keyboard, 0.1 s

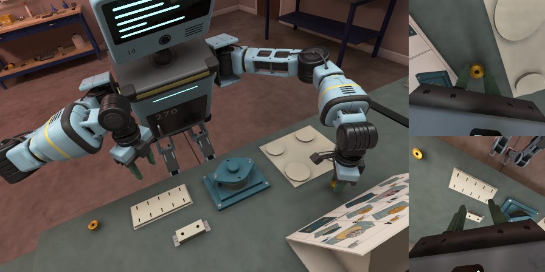R -259 483 424, 0 100 0, 49 0 87, 50. L 319 651 417, 0 100 0, 27 0 96, 31. Base. Camera 676, -11 67 74, 99 16 0

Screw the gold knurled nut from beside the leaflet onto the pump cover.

L> a3 r11 w1 x31
